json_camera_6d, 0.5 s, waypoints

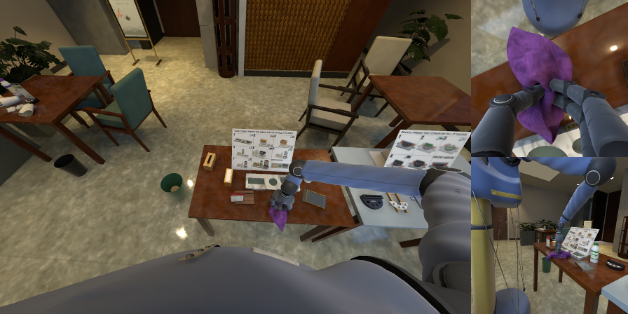R 265 298 960, 1 61 79, -86 -40 32, 8, tips 0 -18 177, 15 10 174, -15 14 175. Base. Camera 1742, 0 -60 -80
{"arm": {"position": [0.265, 0.298, 0.960], "rotation": [-0.508, 0.689, -0.518, -0.861, -0.395, 0.319], "gripper": 0.008, "thumb": [0.000, -0.018, 0.177], "index": [0.015, 0.010, 0.174], "middle": [-0.015, 0.014, 0.175]}, "base": [0.000, 0.000, 0.000]}

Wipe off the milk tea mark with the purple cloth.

{"arm": {"position": [0.332, 0.296, 0.968], "rotation": [-0.511, 0.685, -0.518, -0.859, -0.401, 0.317], "gripper": 0.000, "thumb": [0.000, 0.000, 0.170], "index": [0.015, -0.002, 0.169], "middle": [-0.015, 0.000, 0.170]}, "base": [0.000, 0.000, 0.002]}
